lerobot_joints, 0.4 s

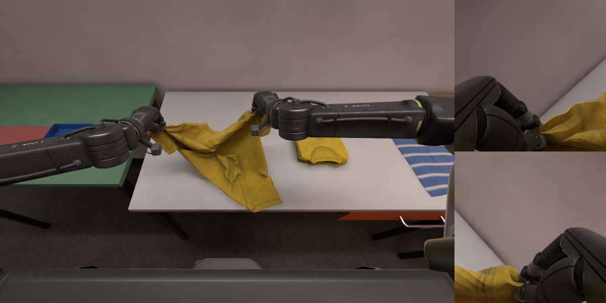R joints 93 46 -108 122 17 -58 90, 556 -89 1067, 43 11 -90, 87 24 44, 0, tips 12 31 104, 19 43 106, 4 44 107, -11 39 102, -23 40 92. L joints 81 70 -96 138 13 -61 85, 494 197 1067, 43 -8 -90, -89 10 -44, 0, tips 13 -32 104, 19 -41 105, 3 -40 105, -10 -39 102, -23 -40 92. Torso joints 794. Base. Head 0 54. Camera 126 1 1454, 58 0 -81, 0 -100 0
{"right_j1.pos": 93.3, "right_j2.pos": 45.8, "right_j3.pos": -107.7, "right_j4.pos": 121.9, "right_j5.pos": 16.6, "right_j6.pos": -58.4, "right_j7.pos": 90.5, "right_grip.pos": 0, "right_thumb_x.pos": 12.0, "right_thumb_y.pos": 31.1, "right_thumb_z.pos": 104.4, "right_index_x.pos": 18.5, "right_index_y.pos": 43.0, "right_index_z.pos": 105.8, "right_middle_x.pos": 3.5, "right_middle_y.pos": 43.8, "right_middle_z.pos": 107.3, "right_ring_x.pos": -10.9, "right_ring_y.pos": 39.0, "right_ring_z.pos": 102.5, "right_little_x.pos": -23.5, "right_little_y.pos": 39.7, "right_little_z.pos": 91.5, "left_j1.pos": 80.6, "left_j2.pos": 70.3, "left_j3.pos": -96.2, "left_j4.pos": 137.7, "left_j5.pos": 13.2, "left_j6.pos": -60.5, "left_j7.pos": 85.3, "left_grip.pos": 0, "left_thumb_x.pos": 12.7, "left_thumb_y.pos": -32.1, "left_thumb_z.pos": 104.3, "left_index_x.pos": 18.7, "left_index_y.pos": -41.4, "left_index_z.pos": 105.3, "left_middle_x.pos": 3.0, "left_middle_y.pos": -40.0, "left_middle_z.pos": 104.9, "left_ring_x.pos": -10.5, "left_ring_y.pos": -38.6, "left_ring_z.pos": 102.5, "left_little_x.pos": -23.3, "left_little_y.pos": -39.6, "left_little_z.pos": 92.0, "t1.pos": 793.8, "forward.pos": 0.0, "left.pos": 0.0, "turn_left.pos": 0.0, "pan.pos": 0.1, "tilt.pos": 54.4}

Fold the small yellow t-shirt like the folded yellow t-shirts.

{"right_j1.pos": 97.3, "right_j2.pos": 52.8, "right_j3.pos": -104.2, "right_j4.pos": 129.2, "right_j5.pos": 14.5, "right_j6.pos": -60.4, "right_j7.pos": 90.2, "right_grip.pos": 0, "right_thumb_x.pos": 19.8, "right_thumb_y.pos": 74.5, "right_thumb_z.pos": 73.3, "right_index_x.pos": 13.7, "right_index_y.pos": 15.1, "right_index_z.pos": 88.8, "right_middle_x.pos": 4.6, "right_middle_y.pos": 25.8, "right_middle_z.pos": 96.5, "right_ring_x.pos": -10.8, "right_ring_y.pos": 38.8, "right_ring_z.pos": 102.4, "right_little_x.pos": -23.4, "right_little_y.pos": 39.7, "right_little_z.pos": 91.5, "left_j1.pos": 85.9, "left_j2.pos": 73.3, "left_j3.pos": -92.5, "left_j4.pos": 138.1, "left_j5.pos": 14.6, "left_j6.pos": -55.1, "left_j7.pos": 82.3, "left_grip.pos": 0, "left_thumb_x.pos": 20.0, "left_thumb_y.pos": -74.8, "left_thumb_z.pos": 73.1, "left_index_x.pos": 13.2, "left_index_y.pos": -14.7, "left_index_z.pos": 88.3, "left_middle_x.pos": 4.9, "left_middle_y.pos": -26.9, "left_middle_z.pos": 96.8, "left_ring_x.pos": -10.5, "left_ring_y.pos": -38.6, "left_ring_z.pos": 102.5, "left_little_x.pos": -23.3, "left_little_y.pos": -39.6, "left_little_z.pos": 92.0, "t1.pos": 795.7, "forward.pos": 0.1, "left.pos": 0.0, "turn_left.pos": 0.0, "pan.pos": 0.1, "tilt.pos": 54.4}
